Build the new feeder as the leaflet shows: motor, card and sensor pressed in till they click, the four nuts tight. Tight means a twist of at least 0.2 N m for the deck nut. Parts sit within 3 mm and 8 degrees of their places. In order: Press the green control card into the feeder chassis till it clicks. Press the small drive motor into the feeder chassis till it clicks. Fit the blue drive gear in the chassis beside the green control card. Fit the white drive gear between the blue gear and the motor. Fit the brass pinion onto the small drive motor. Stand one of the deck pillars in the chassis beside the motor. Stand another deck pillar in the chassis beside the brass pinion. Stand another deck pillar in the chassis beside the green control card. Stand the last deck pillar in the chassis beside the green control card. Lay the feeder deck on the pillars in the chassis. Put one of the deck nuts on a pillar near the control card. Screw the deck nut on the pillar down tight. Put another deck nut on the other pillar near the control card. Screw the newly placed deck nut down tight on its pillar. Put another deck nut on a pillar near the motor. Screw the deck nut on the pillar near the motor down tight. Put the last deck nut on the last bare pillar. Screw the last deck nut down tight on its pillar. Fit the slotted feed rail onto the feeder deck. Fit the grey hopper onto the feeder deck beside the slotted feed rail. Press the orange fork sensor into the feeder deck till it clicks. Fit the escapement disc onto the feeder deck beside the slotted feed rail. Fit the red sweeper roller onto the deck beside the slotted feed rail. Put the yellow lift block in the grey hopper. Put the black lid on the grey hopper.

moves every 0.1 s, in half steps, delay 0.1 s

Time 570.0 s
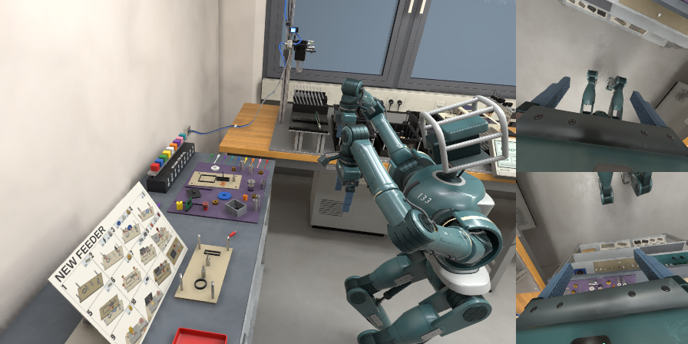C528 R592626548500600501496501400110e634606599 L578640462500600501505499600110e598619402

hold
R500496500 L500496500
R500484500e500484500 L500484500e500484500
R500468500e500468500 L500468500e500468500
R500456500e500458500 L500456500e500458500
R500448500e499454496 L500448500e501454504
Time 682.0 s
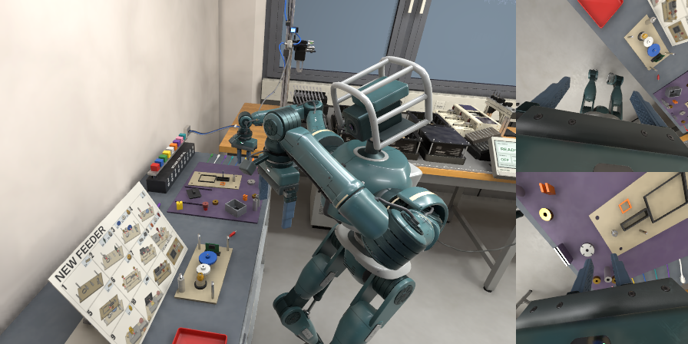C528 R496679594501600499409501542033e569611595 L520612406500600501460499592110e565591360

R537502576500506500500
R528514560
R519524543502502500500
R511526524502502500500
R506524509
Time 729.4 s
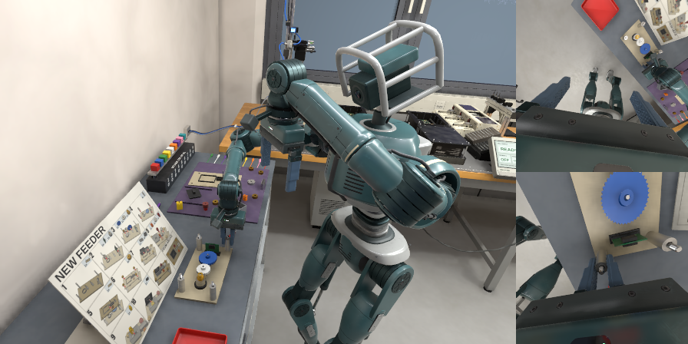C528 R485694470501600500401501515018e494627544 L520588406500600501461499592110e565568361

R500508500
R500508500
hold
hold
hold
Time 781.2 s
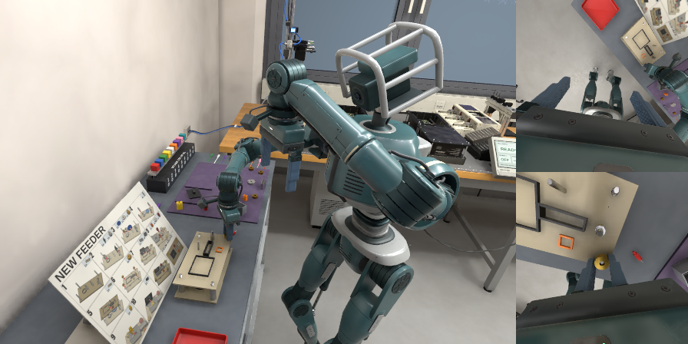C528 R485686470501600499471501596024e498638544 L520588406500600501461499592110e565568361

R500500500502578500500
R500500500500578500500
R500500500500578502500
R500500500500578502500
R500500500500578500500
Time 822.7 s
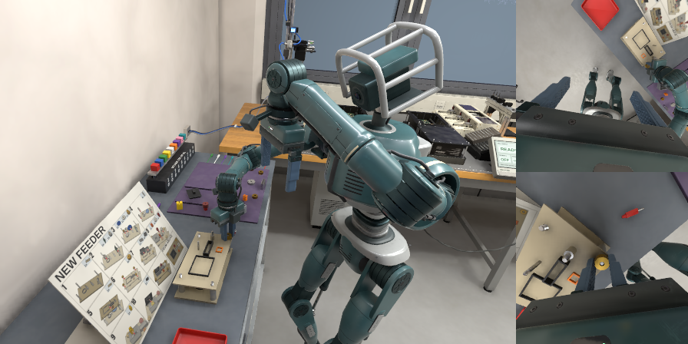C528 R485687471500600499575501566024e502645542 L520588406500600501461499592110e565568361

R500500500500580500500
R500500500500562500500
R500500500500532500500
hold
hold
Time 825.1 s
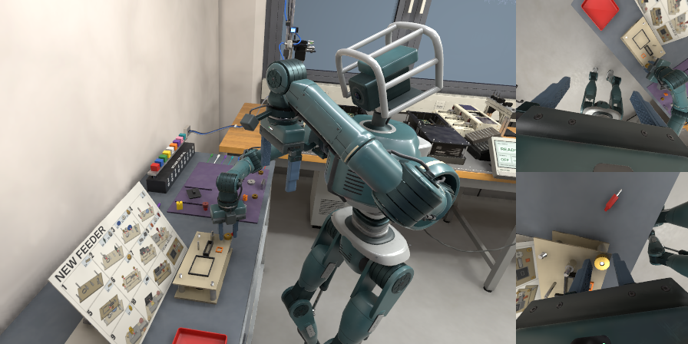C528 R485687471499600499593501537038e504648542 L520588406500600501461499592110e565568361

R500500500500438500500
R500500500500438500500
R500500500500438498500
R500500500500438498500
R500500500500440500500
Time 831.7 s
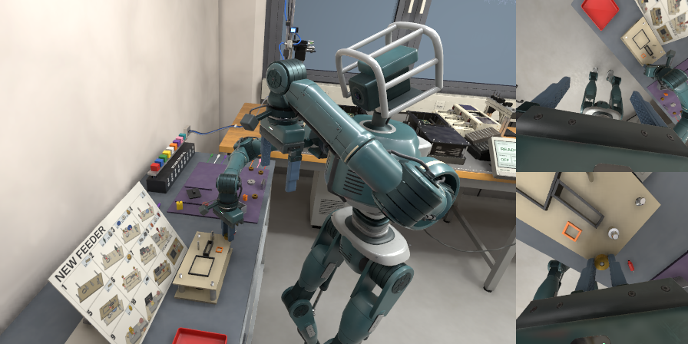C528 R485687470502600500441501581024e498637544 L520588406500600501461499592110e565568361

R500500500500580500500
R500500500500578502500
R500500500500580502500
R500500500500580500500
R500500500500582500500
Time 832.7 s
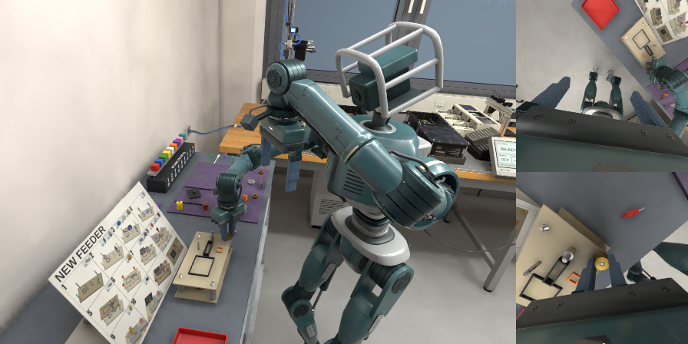C528 R485687471500600498575501566023e502646543 L520588406500600501461499592110e565568361

R500500500502580500500
R500500500500562500500
R500500500500532500500
hold
hold
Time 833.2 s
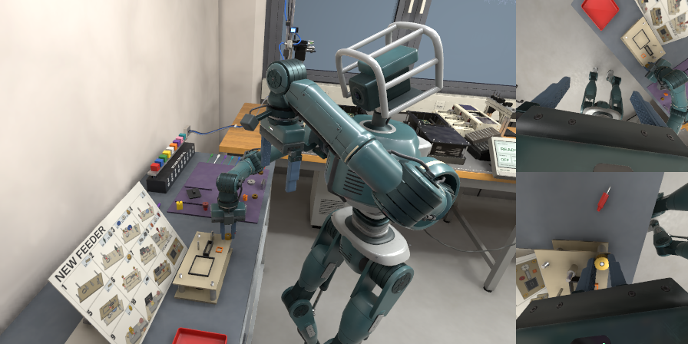C528 R485687471499600499599501513023e505650541 L520588406500600501461499592110e565568361

hold
R500500500500500500515
hold
hold
hold
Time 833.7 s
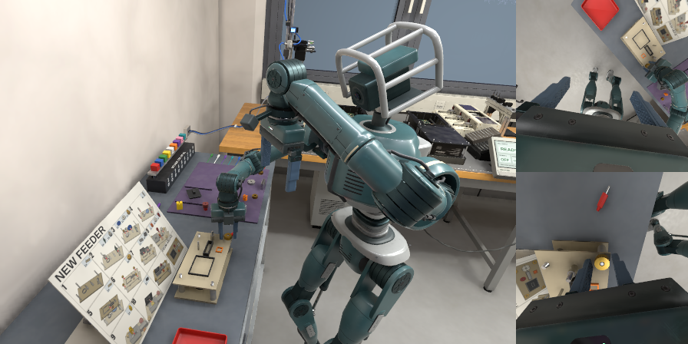C528 R485687471499600499599501512038e505650541 L520588406500600501461499592110e565568361

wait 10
R500500500500500500495
hold
R500500500500500500495
hold
R500500500500500500495
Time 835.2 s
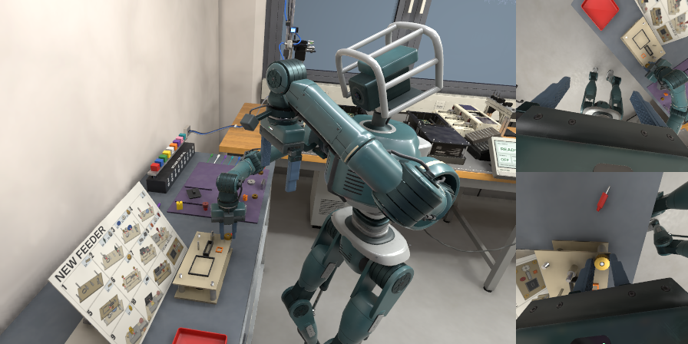C528 R485687471499600499599501513029e505650541 L520588406500600501461499592110e565568361

hold
R500500500500500500495
hold
R500500500500500500495
R500500500500500500504
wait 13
R500500500500500500514
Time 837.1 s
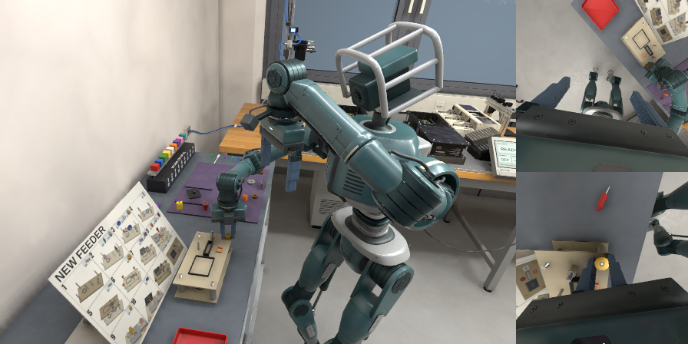C528 R485687471499600499599501513023e505650541 L520588406500600501461499592110e565568361

R500500500500500500513
hold
hold
hold
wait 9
R500500500500486500500
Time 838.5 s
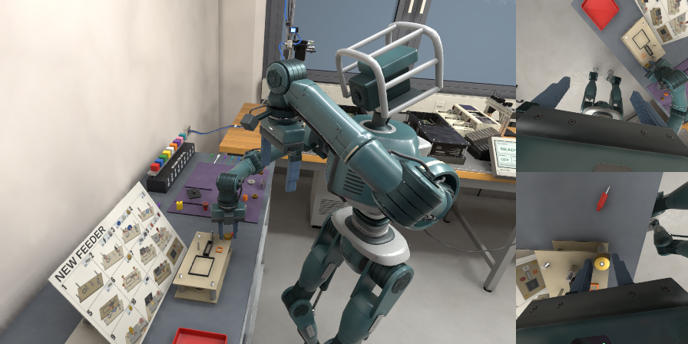C528 R485687471499600499599501513036e505650541 L520588406500600501461499592110e565568361

R500500500500462500500
R500500500500444500500
R500500500500438500500
R500500500500436500500
R500500500498438500500
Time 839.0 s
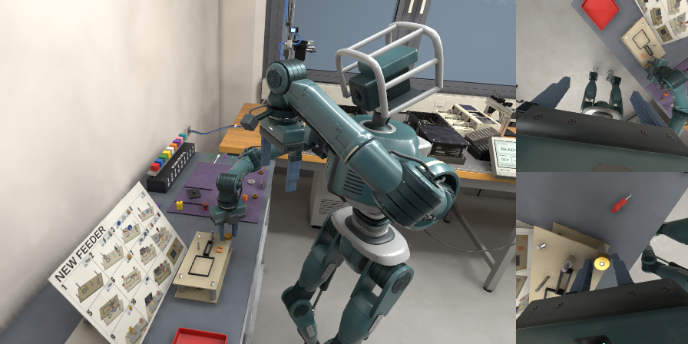C528 R485687471500600499586501552036e503647542 L520588406500600501461499592110e565568361

R498500500498438500500
R500500500500438500500
R500500500500440500500
R500500500500438502500
R498500500500438502500
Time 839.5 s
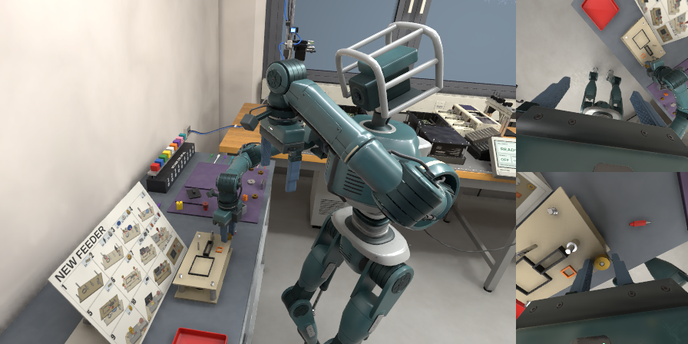C528 R484687470500600498543502590036e501643543 L520588406500600501461499592110e565568361

R500500500500438500500
R500500500500438500500
R500500500498438500500
R502500502498440500500
R500498502500438500500
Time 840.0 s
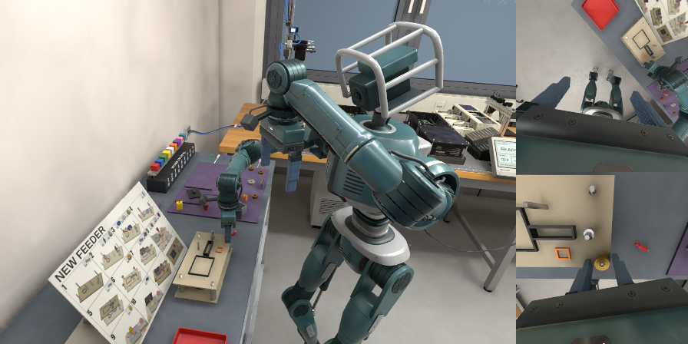C528 R484687470500600498486502599036e499640544 L520588406500600501461499592110e565568361

R500500500500438500500
R500500498500438500500
R500500498500438500500
R500500500500438500500
R500500500500438500500
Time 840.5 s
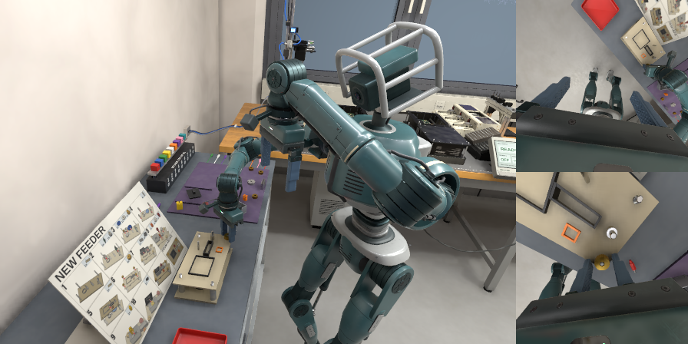C528 R485687470501600499434502575036e498637544 L520588406500600501461499592110e565568361

R500500500500438500500
R500500500498438500500
R500500500498438500500
R500500502500440500500
R500500500500438500500
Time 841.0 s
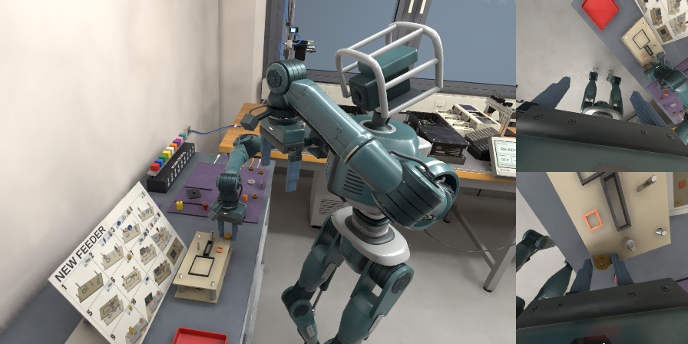C528 R485687470502600499404502527036e497634545 L520588406500600501461499592110e565568361

R498500500500438500500
R498500500500452500500
R500500500500478500500
R502500500500494500500
hold
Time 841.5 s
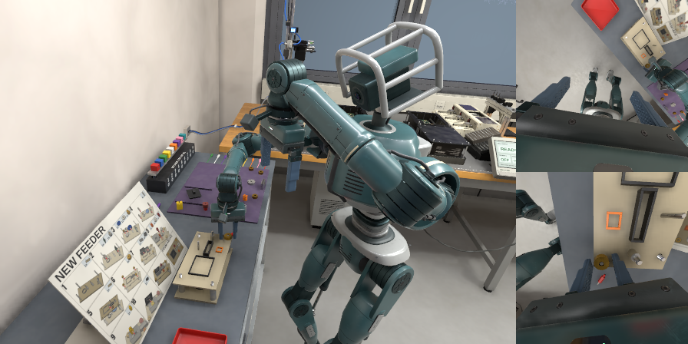C528 R486687470502600500401502488036e496632545 L520588406500600501461499592110e565568361

hold
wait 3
R500500500500500500495
hold
hold
R500500500500500500495
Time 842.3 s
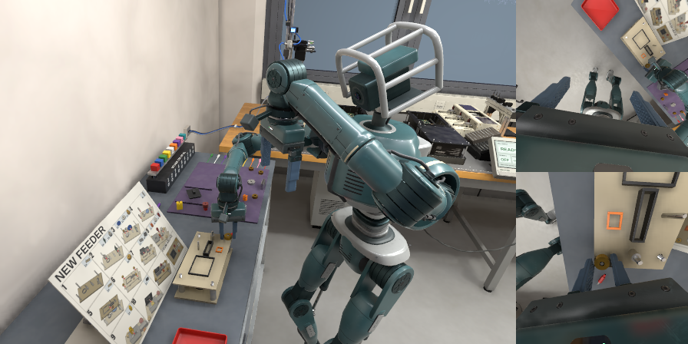C528 R486687470502600500401502487031e496632545 L520588406500600501461499592110e565568361

hold
R500500500500500500495
hold
R500500500500500500495
hold
R500500500500500500495
R500500500500500500504
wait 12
R500500500500508500500
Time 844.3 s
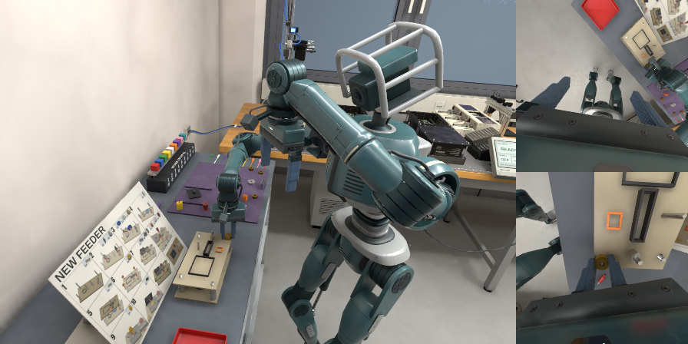C528 R486687470502600500401502487023e496632545 L520588406500600501461499592110e565568361

R500500500500520500500
R500500500500528500500
R500500500500530500500
R500500500500530500500
R500500500500532500500
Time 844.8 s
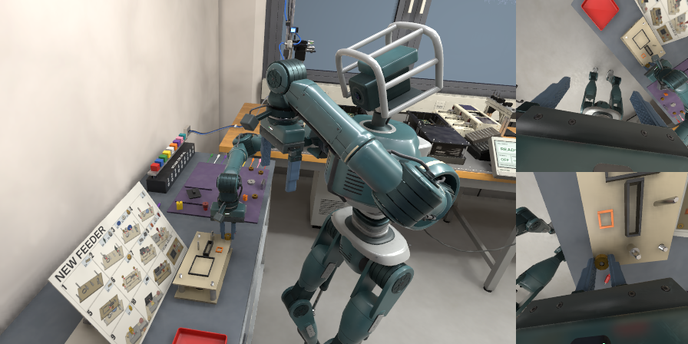C528 R486687470502600499400502505023e496633545 L520588406500600501461499592110e565568361

R500500500500532500500
R500500500500530500500
R500500500500530500500
R500500500500530500500
R500500500500530500500
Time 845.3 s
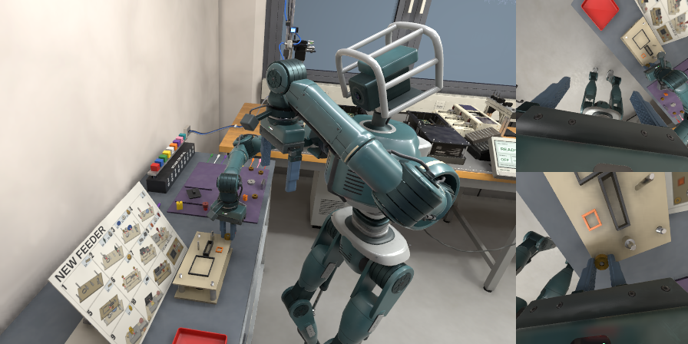C528 R485687470502600499407502537023e497634545 L520588406500600501461499592110e565568361

R500500500500532500500
R500500500500532500500
R500500500500530500500
R500500500500530500500
R500500500500530500500
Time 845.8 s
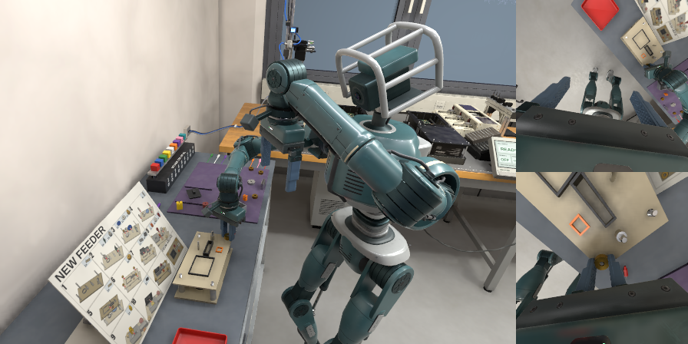C528 R485687470501600498420502560023e498636545 L520588406500600501461499592110e565568361

R500500500500532500500
R500500500500532498500
R500500500500524498500
hold
R500500500500502500500
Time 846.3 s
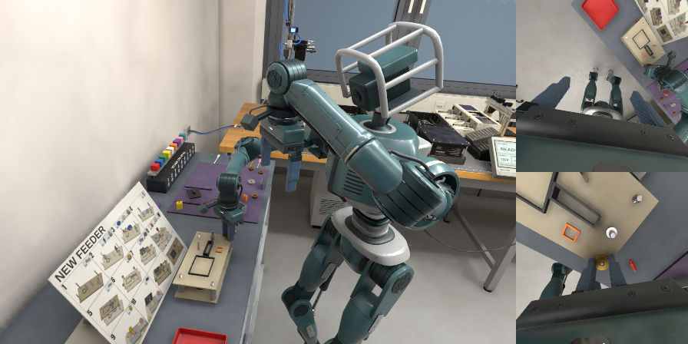C528 R485687470501600498439502580023e498637545 L520588406500600501461499592110e565568361

hold
hold
R500500500500516500500
R500500500500546500500
R500500500500568500500
R500500500502574500500
